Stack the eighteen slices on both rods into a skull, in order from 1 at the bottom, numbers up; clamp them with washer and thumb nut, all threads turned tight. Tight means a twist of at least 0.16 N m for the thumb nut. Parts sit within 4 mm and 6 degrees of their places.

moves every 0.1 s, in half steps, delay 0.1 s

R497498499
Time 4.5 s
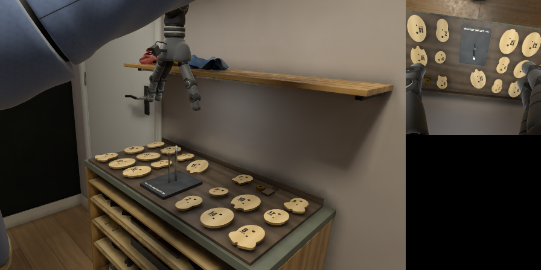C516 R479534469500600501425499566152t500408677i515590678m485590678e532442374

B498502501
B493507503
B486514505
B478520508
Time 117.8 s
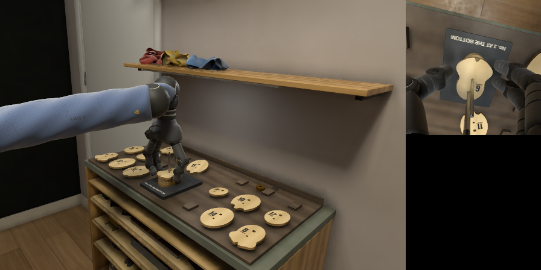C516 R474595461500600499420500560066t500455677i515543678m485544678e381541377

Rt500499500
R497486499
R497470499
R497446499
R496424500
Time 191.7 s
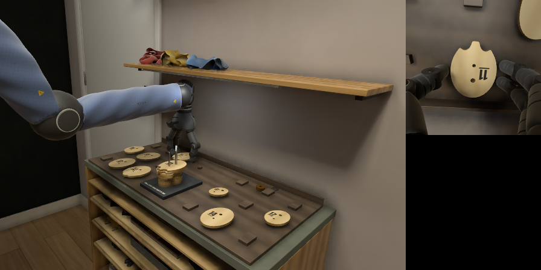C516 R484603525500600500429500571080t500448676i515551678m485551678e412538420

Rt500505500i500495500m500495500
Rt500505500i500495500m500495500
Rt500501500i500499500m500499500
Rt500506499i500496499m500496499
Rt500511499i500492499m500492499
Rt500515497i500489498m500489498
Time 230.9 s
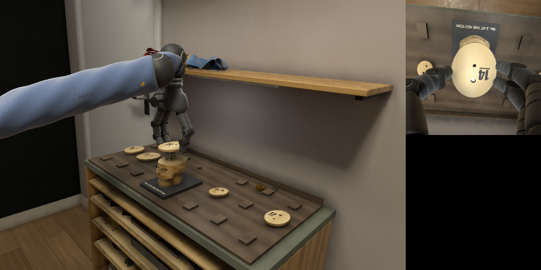C516 R478572466500600500428500569069t500454676i515545678m485545678e383537388

R497518499
R497518499
R497524499
R497528499
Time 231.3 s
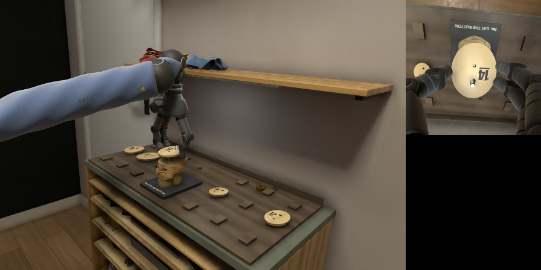C516 R478577466500600500428500569069t500454676i515545678m485545678e384538386

R497526499
R498514501
R497504499
hold
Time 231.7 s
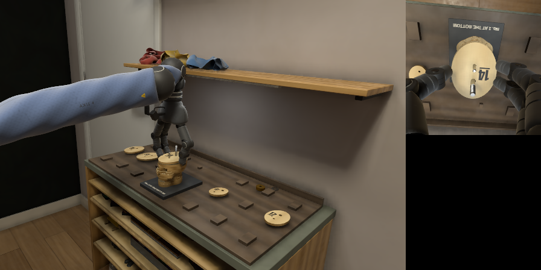C516 R478582466500600500428500569069t500454676i515545678m485545678e384539384

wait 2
Rt500508499i500494499m500494499
Rt500499500i500499500m500499500
Rt500498500i500502500m500502500
Rt500497500i500503500m500503500
Rt500497500i500504500m500504500
Rt500495500i500505500m500505500
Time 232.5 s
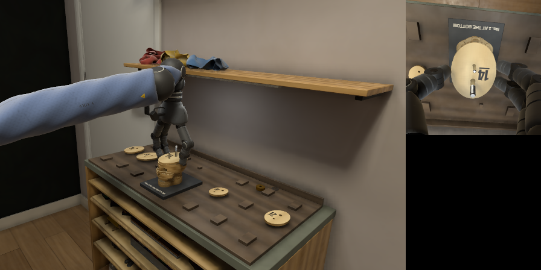C516 R478582466500600500428500569073t500451676i515547678m485547678e384539384

Rt500496500
Rt500498500i500502500m500502500
R497486499
R497470499
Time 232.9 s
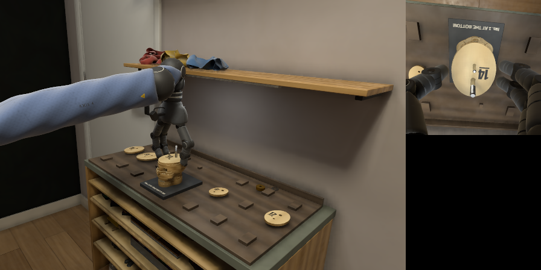C516 R478582466500600500428500569082t500447676i515551678m485551678e384539384

R497450499
R497436499
R492438506
R481452516
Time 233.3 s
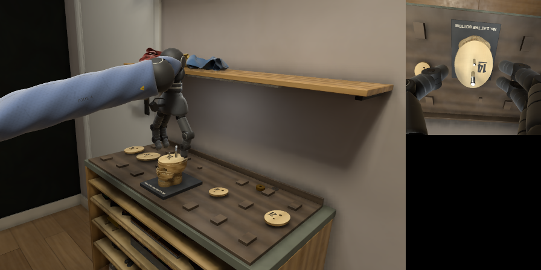C516 R478573466500600500428500569081t500447676i515551678m485551678e383537387

R464474532
R449490551500502500500
R434502567500506500500
R428512572500508500500
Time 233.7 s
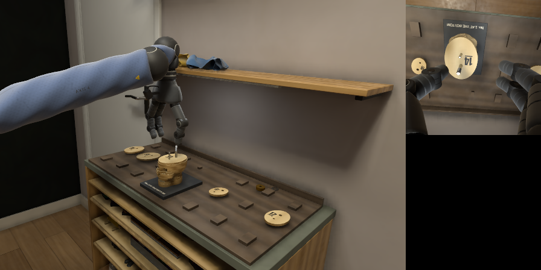C516 R472567473500600500428500569081t500447676i515551678m485551678e380536392

R426524573500510500500
R429540569501512502500
R436552566503512501500
R441562562503514501500
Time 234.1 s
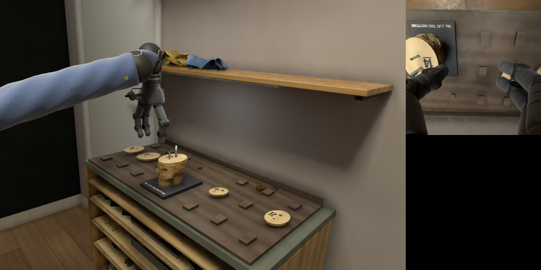C516 R457573488500600499434501575081t500447676i515551678m485551678e376536394

R442566559503516501500
R441566557503516501500
R446564554502514499500
R454558553502514499500
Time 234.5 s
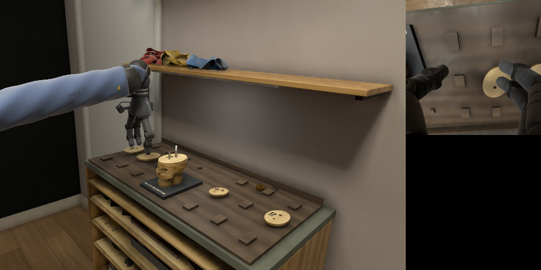C516 R445587502500600499442501582081t500447676i515551678m485551678e376535395

R478542552503514501500
R508524554504514500500
R530510550504514500500
R537500540502512499500
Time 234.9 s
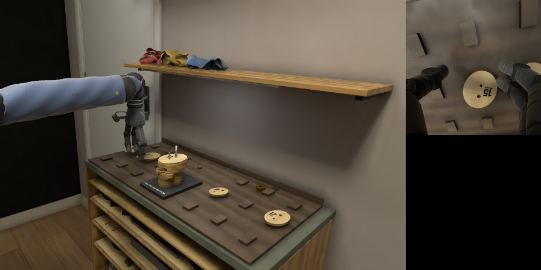C516 R440598514500600499451501587081t500447676i515551678m485551678e379530401

R532494529502508499500
R521494521502504499500
R511494510
R504494503502502499500
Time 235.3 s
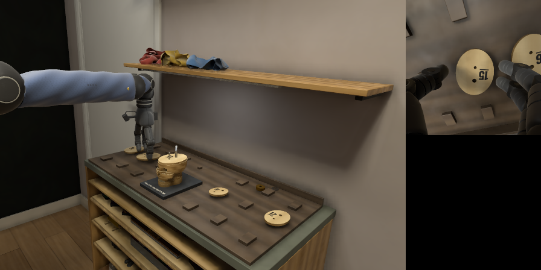C516 R446598520500600499457501590081t500447676i515551678m485551678e385520408

hold
hold
hold
R501502502502498499500
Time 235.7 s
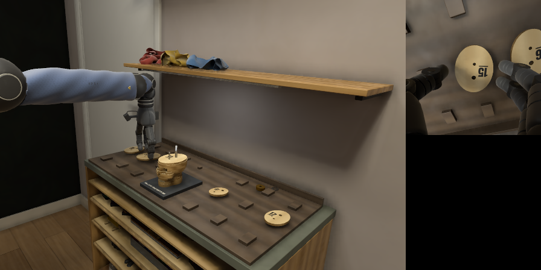C516 R447598522500600500458500591081t500447676i515551678m485551678e386520408

R504508503502496499500
R503512501
R500512500500498500500
R497510499
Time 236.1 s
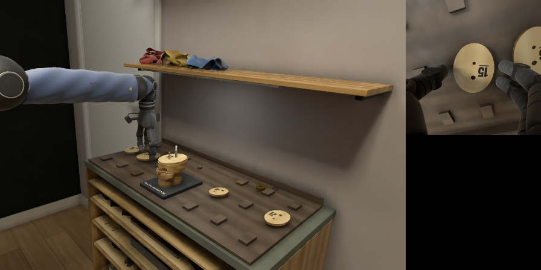C516 R448601522500600500456500590081t500447676i515551678m485551678e387519408

R497506499
hold
hold
hold
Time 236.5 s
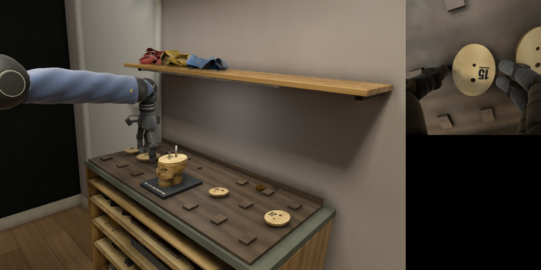C516 R448603522500600500455500590081t500447676i515551678m485551678e387518409

Rt500505500i500495500m500495500
R497498499
Rt500505500
Rt500505500i500495500m500495500
Rt500505500i500495500m500495500
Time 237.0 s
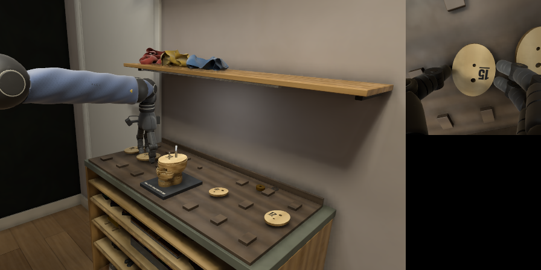C516 R448603522500600500455500590072t500452677i515547678m485547678e387518409

Rt500505500i500495500m500495500
Rt500501500i500499500m500499500
Rt500506499i500496499m500496499
Rt500512498i500492498m500492498
Rt500515497i500489498m500489498
hold
Rt500515498i500489499m500489499
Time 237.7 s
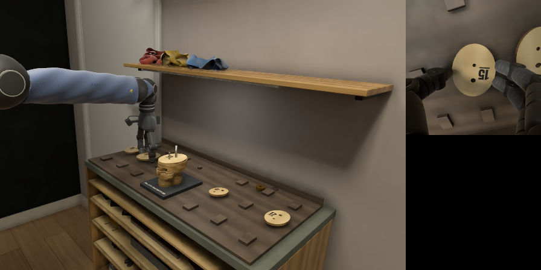C516 R448603522500600500455500590066t500455676i515543678m485543678e387518409

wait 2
R496480497i500488498m500488498
R492468493
R478472482
R462484467500498500500
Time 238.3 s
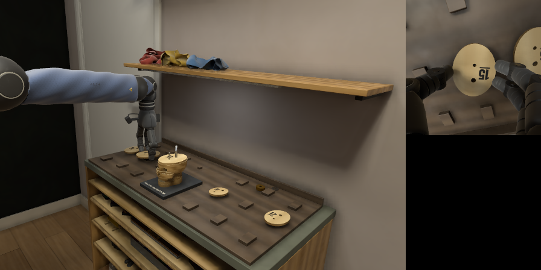C516 R448600522500600501455499590065t500456677i515544678m485544678e386520408

R453488453500494500500
R457484443500492500500
R485468441500490500500
R516450441498488501500
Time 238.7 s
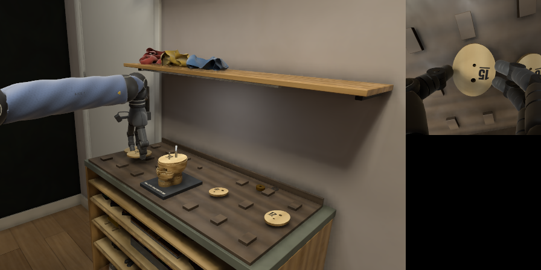C516 R440597512500600501452499588065t500456677i515543678m485543678e378532399

R540434441498488501500
R551426440497488499500
R553422439497488499500
R553424439497486499500
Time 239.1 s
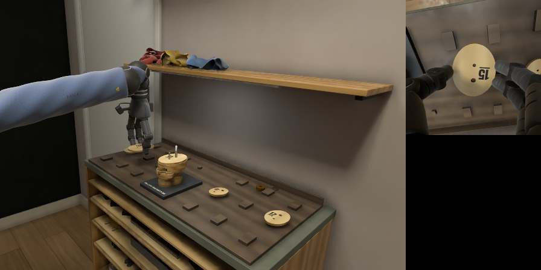C516 R448584499501600502445499584065t500456677i515543678m485543678e375536394

R556432436497486499500
R558440435496488500500
R561456433496488502500
R561470433498488501500
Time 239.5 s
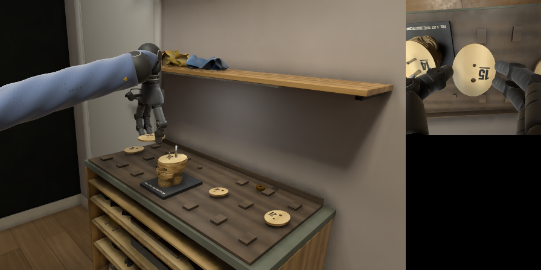C516 R460571486500600501437499578065t500456677i515543678m485543678e376536394

R559484434499488498500
R555492438499490498500
R546496447497492499500
R534498459497494499500
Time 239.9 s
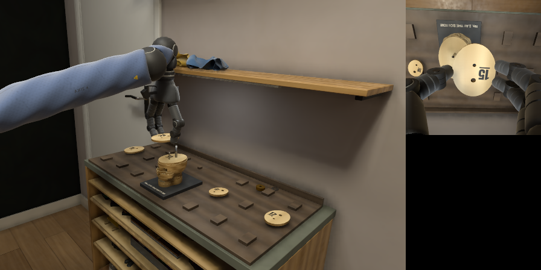C516 R473567472500600502431499572065t500456677i515543678m485543678e380536392

R519506475
R507510488
R500506496
hold
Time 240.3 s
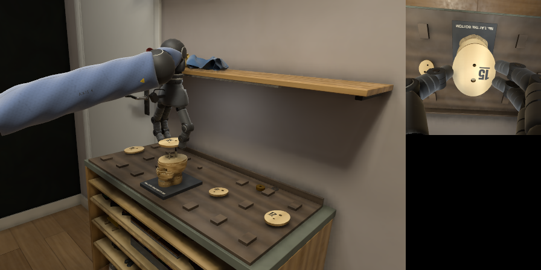C516 R478569466500600501429499570065t500456677i515543678m485543678e383536390

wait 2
R496498500
R496500502500498500500
R496502502
R498504501
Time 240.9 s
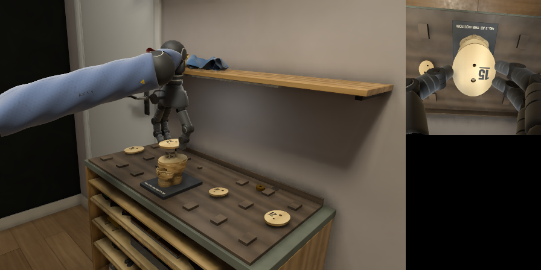C516 R478570466500600500429500570065t500456677i515543678m485543678e383536389

R497506499
R497506499
R497504499
hold
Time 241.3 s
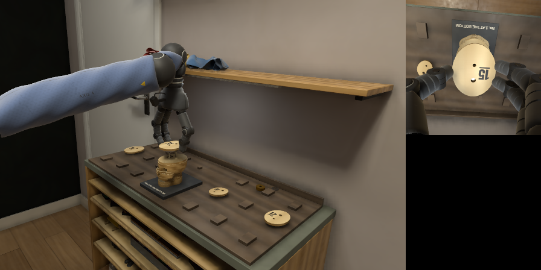C516 R479572466500600500428500570065t500456677i515543678m485543678e383536389

hold
hold
R497504499
R497510499
R497514499
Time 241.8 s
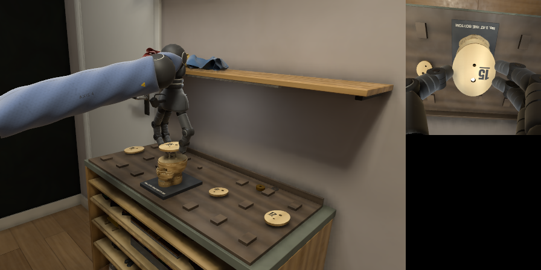C516 R479572466500600500428500570065t500456677i515543678m485543678e383537388

R497514499
R497518499
R497520499
R497518499
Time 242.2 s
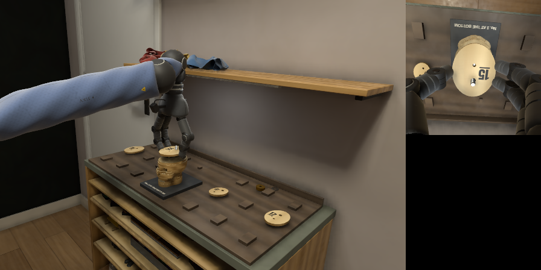C516 R479577466500600500428500570065t500456677i515543678m485543678e384537387

R497510499
R497502499502500499500
hold
hold
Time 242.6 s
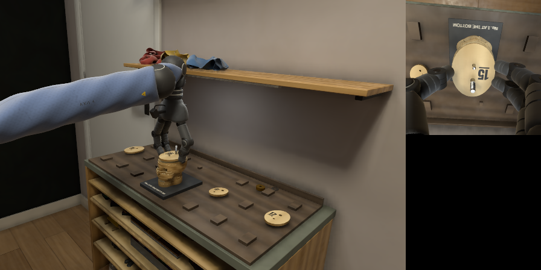C516 R478580466500600500428500570063t500457677i515543678m485542678e384538385

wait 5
Rt500506499i500495500m500495500
Rt500499500i500499500m500499500
Rt500498500i500501500m500501500
Rt500497500i500503500m500503500
Rt500497500i500504500m500504500
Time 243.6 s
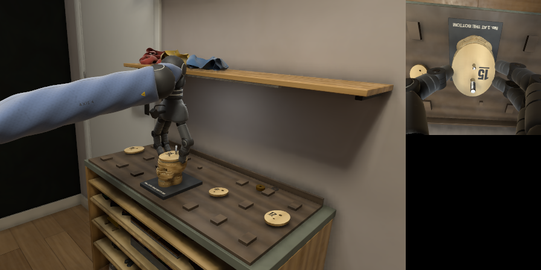C516 R478580466500600501428499570066t500456677i515544678m485544678e384538385

Rt500494500i500506500m500506500
R497496499i500504500m500504500
Ri500502500m500502500
Rt500499500
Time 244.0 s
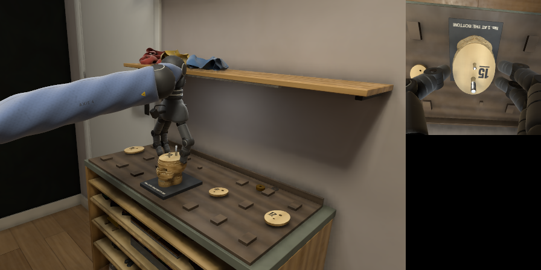C516 R479580466500600501428499570076t500451677i515549678m485549678e384538385

hold
R497486499
R497468499
R497448499
R496438500
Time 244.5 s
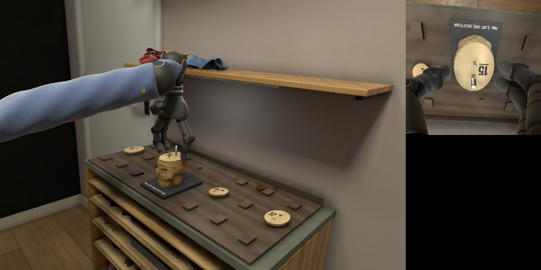C516 R479576466500600501428499570077t500450677i515549678m485549678e384538386

R485444511
R471466527
R453486547
R436496561
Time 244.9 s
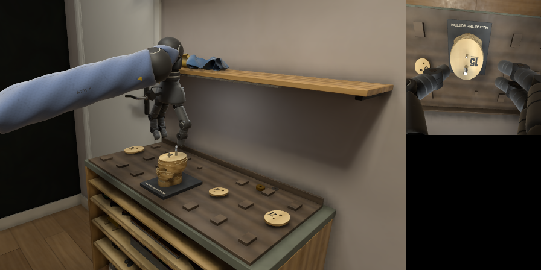C516 R475567470500600501428499570077t500450677i515549678m485549678e382536391

R426504573
R422512579
R424522578
R425530576
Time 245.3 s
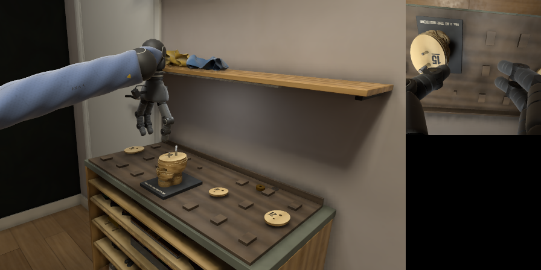C516 R460570486500600500428500570077t500450677i515549678m485549678e377535395

R426538573
R426542573
R427542575
R427542575
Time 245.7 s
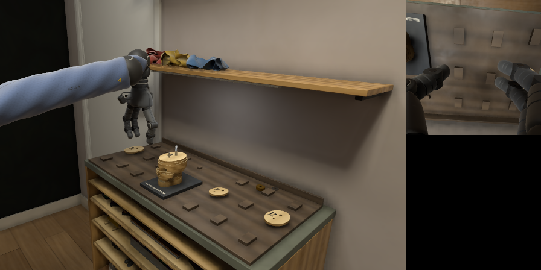C516 R445578502500600500428501570077t500450677i515549678m485549678e374534398

R429542574
R430542571
R433540568500500500500
R437536563
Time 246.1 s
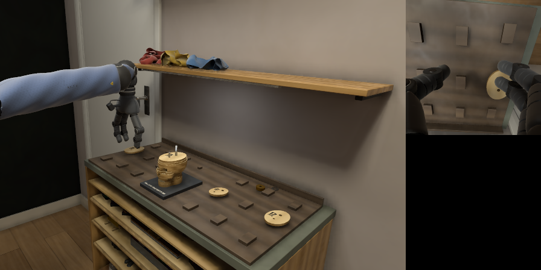C516 R430588518500600499428501570077t500450677i515549678m485549678e374530403

R448530554
R459528539
R473524526
R485520511
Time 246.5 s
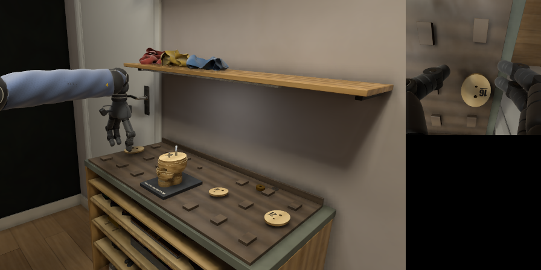C516 R420595529500600499428501570077t500450677i515549678m485549678e373525410

R494514501
hold
hold
hold
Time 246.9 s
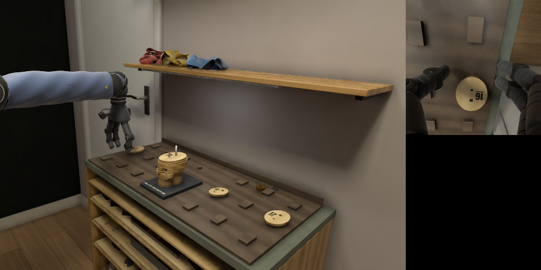C516 R419598530500600499428501570077t500450677i515549678m485549678e373524410

B503499500
B511497500
B520495500
B527493500
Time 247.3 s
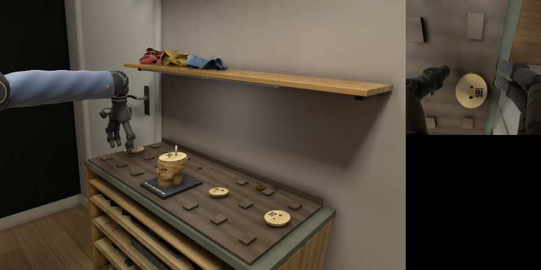C516 R421598532500600500428500570077t500450677i515549678m485549678e375524412

R502502504 B528493500
B524494500
B515496500
hold
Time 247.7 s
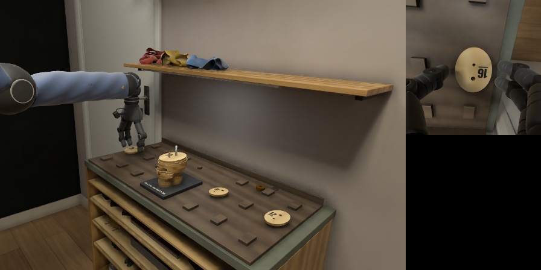C516 R430599541500600499428500570077t500450677i515549678m485549678e383524420

hold
hold
hold
hold
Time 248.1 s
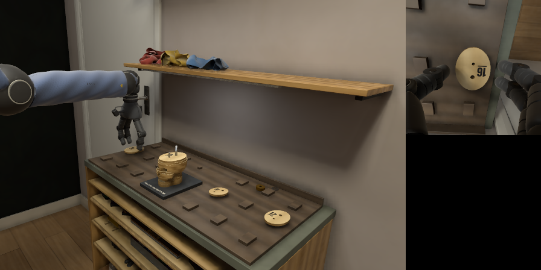C516 R429597540500600500428500570077t500450677i515549678m485549678e383525420

hold
hold
hold
hold
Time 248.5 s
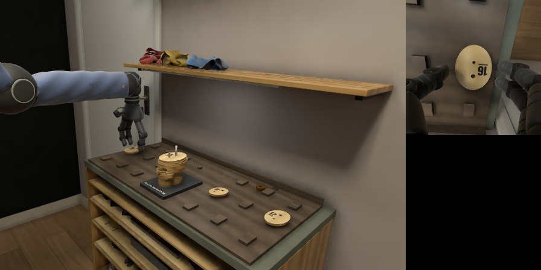C516 R430599541500600499428500570077t500450677i515549678m485549678e384524421

hold
R500502500
R502508499500498500500
R500510500
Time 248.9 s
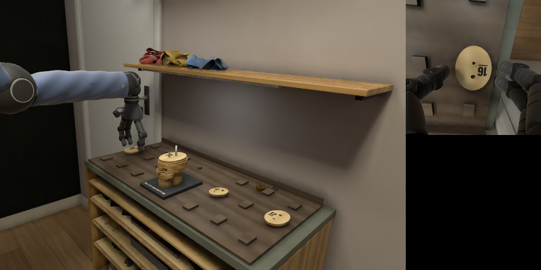C516 R430599540500600499428501570077t500450677i515549678m485549678e384524421

R497510499502498499500
R497508499
R496506497
hold
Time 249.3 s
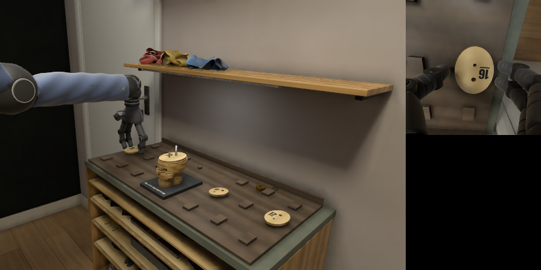C516 R430602540500600500427500569077t500450677i515549678m485549678e385524421

R497500499
hold
hold
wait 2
R496496500
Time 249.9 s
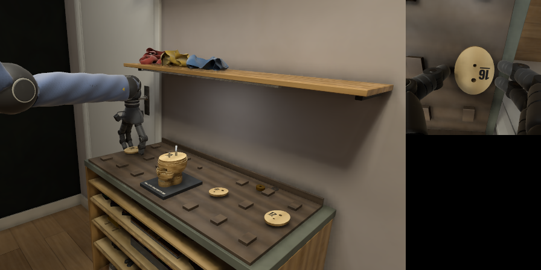C516 R430602540500600500427500569077t500450677i515549678m485549678e385524421

hold
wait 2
R497498499t500505500i500495500m500495500
R498500501
Rt500505500i500495500m500495500
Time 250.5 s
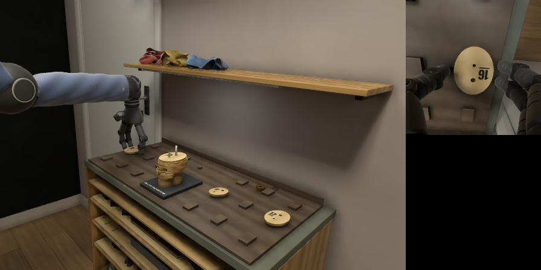C516 R430602541500600500427500569076t500450677i515549678m485548678e385524421

Rt500505500i500495500m500495500
Rt500505500i500495500m500495500
Rt500505500i500495500m500495500
Rt500501500i500499500m500499500
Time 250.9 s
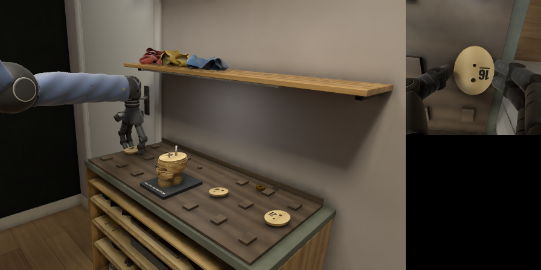C516 R430603541500600500427500569064t500456677i515543678m485543678e385523421

Rt500506499i500497500m500497500
Rt500511498i500493499m500493499
R496486497t500515497i500489498m500489498
R496476497
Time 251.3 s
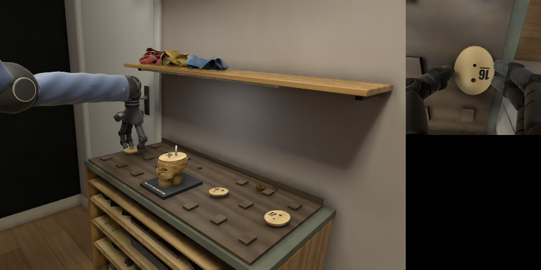C516 R430603541500600500427500569061t500458677i515542678m485542678e385523421

R497474499t500514497i500487498m500487498
R497480499i500488498m500488498
hold
hold
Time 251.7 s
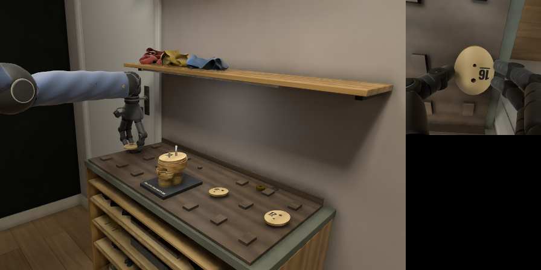C516 R430598541500600500427500569060t500459676i515541678m485541678e384524421

hold
hold
B499500500
B491502500
B477506500
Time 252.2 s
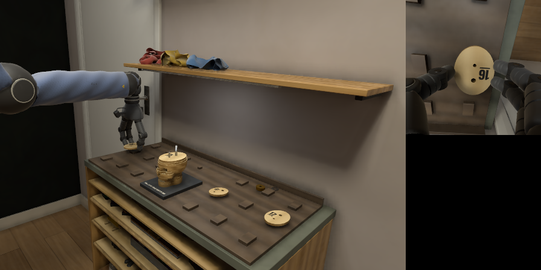C516 R430599541500600500427500569060t500459676i515541678m485541678e384524421

B466508500
B466508500
B475506500
hold
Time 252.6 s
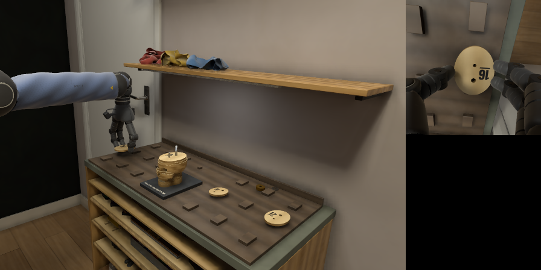C516 R423598533500600500427500569060t500459676i515541678m485541678e375525411

hold
hold
hold
hold
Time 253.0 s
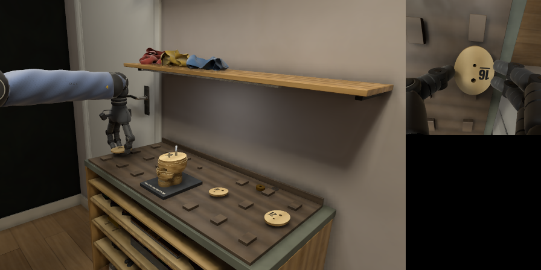C516 R420600530500600500427500569060t500459676i515541678m485541678e375522411

hold
hold
hold
hold
